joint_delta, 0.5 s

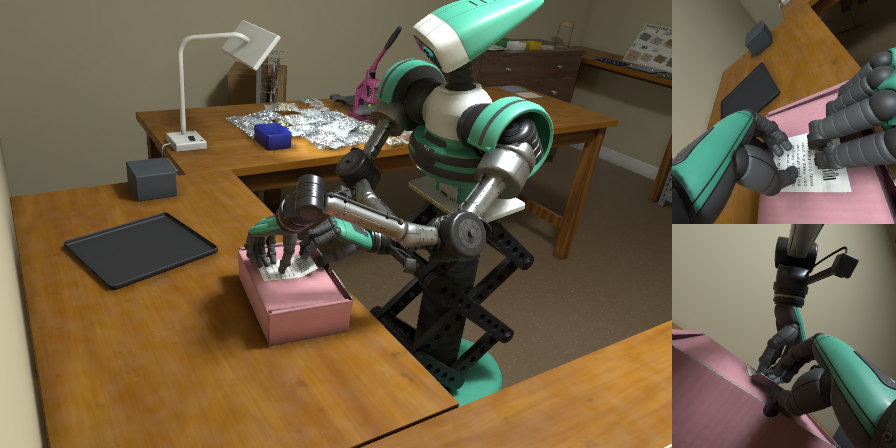R joints 59 -18 -86 67 -47 -92 87, 543 196 917, 83 -17 -53, 53 -3 85, 13, tips 16 33 125, 23 61 126, 6 60 125, -10 40 66, -21 39 60. L joints 64 26 -25 69 71 -94 -55, 611 183 909, 1 -1 -100, -26 97 -1, 21, tips 15 -29 124, 21 -65 125, 4 -65 125, -12 -65 122, -27 -67 109. Torso joints 212. Base. Camera 1005 1116 1525, -44 -78 -46, -89 45 8

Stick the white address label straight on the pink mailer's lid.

R488513494554495473476499t499501500i500500500m500500500r500501499l500500499 L494500501495501505493499t500500500i500501500r500500500l500500500 B500500500
